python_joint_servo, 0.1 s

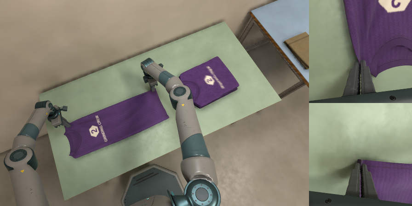R joints 69 23 -95 37 -89 76 -76, 716 -328 28, -18 1 -98, -98 1 18, 4. L joints 75 20 -114 39 -72 70 -73, 718 294 30, -17 0 -99, -99 0 17, 4. Torso joints 854. Base. Camera 214 -159 1234, 31 -11 -94, -41 -91 -3
right.servo_j([1.203, 0.400, -1.654, 0.639, -1.545, 1.330, -1.323])
right.gripper.move(0.004)
left.servo_j([1.304, 0.346, -1.997, 0.678, -1.262, 1.213, -1.275])
left.gripper.move(0.004)
torso.move(0.854)
base.move(0.000, 0.000, 0.000)

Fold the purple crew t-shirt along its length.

right.servo_j([1.199, 0.336, -1.646, 0.499, -1.537, 1.336, -1.399])
right.gripper.move(0.000)
left.servo_j([1.283, 0.297, -1.982, 0.558, -1.248, 1.238, -1.339])
left.gripper.move(0.000)
